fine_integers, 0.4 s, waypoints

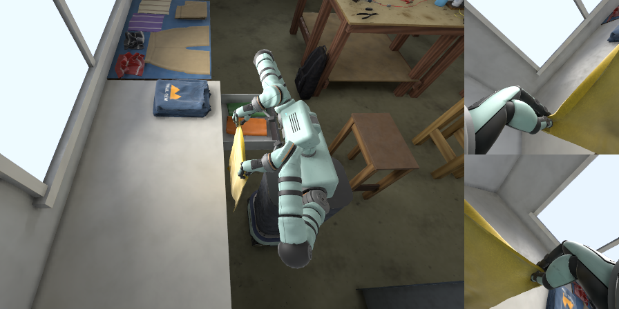R 395 -111 1158, 20 0 -98, 98 1 20, 0, tips 13 32 104, 17 40 105, 3 39 106. L 392 131 1159, 18 0 -98, -98 -1 -18, 0, tips 13 -32 105, 19 -42 106, 3 -39 105. Base. Camera 514 521 1932, -9 -53 -85, -100 7 6
39549,-11107,115838,21095,21265,2094,0,1323,3185,10434,1740,4048,10493,345,3914,10611,39234,13133,115875,-21368,21147,-2006,0,1320,-3153,10491,1860,-4227,10559,349,-3939,10514,0,0,0

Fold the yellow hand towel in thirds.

40547,-11178,111838,20758,20946,2689,0,1739,6655,8413,1525,1738,9117,475,2569,9737,40231,13062,111875,-21002,20799,-2703,0,1769,-6791,8407,1459,-1627,9084,456,-2766,9778,0,0,0
